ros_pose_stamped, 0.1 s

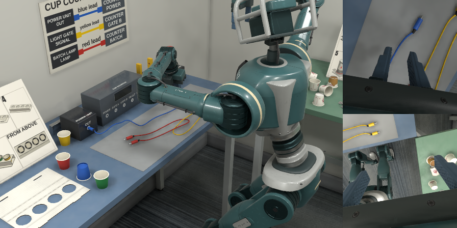R 329 -351 355, 0 0 -100, 0 -100 0, 110. L 492 -82 90, 6 -32 -95, -98 -19 0, 28. Base. Camera -502 1324 940, 51 -71 -49, -82 -58 -2
right_pose: {position: {x: 0.3287, y: -0.3505, z: 0.3552}, orientation: {x: 1.000, y: -0.001, z: 0.000, w: 0.000}}
right_gripper: {position: 0.1100}
left_pose: {position: {x: 0.4922, y: -0.0818, z: 0.0902}, orientation: {x: 0.761, y: -0.628, z: 0.125, w: 0.106}}
left_gripper: {position: 0.0279}
base: {forward: 0.0000, left: 0.0000, turn_left: 0.000}

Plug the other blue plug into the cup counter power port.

right_pose: {position: {x: 0.3287, y: -0.3505, z: 0.3546}, orientation: {x: 1.000, y: 0.000, z: 0.000, w: 0.000}}
left_pose: {position: {x: 0.4826, y: -0.1117, z: 0.0692}, orientation: {x: 0.718, y: -0.676, z: 0.122, w: 0.113}}
base: {forward: 0.0001, left: 0.0000, turn_left: 0.000}
